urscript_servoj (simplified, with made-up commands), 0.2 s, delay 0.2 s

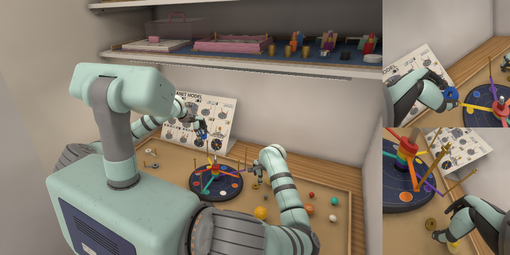R joints 44 28 -24 90 69 -89 28, 563 -124 61, 0 0 -100, 82 58 0, 30, tips 13 10 104, 13 69 105, 5 36 63. L joints 56 42 -27 104 82 -101 85, 554 127 207, 0 -32 -95, -100 4 -1, 17, tips 13 -18 104, 13 -58 105, 6 -38 52. Torso joints 299. Base. Camera -220 -345 737, 72 50 -48, 54 -84 -6
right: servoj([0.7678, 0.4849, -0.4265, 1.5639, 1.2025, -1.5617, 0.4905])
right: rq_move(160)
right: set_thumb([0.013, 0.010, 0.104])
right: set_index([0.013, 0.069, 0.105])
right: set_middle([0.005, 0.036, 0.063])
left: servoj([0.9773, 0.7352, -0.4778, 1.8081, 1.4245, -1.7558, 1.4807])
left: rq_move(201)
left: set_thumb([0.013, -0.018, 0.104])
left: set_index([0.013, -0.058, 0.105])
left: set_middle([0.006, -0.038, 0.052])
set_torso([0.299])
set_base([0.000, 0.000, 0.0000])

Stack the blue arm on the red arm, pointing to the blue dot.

right: rq_move(161)
left: servoj([0.9914, 0.7043, -0.4764, 1.7849, 1.5392, -1.7118, 1.2615])
left: rq_move(249)
left: set_thumb([0.017, -0.054, 0.089])
left: set_index([0.019, -0.022, 0.087])
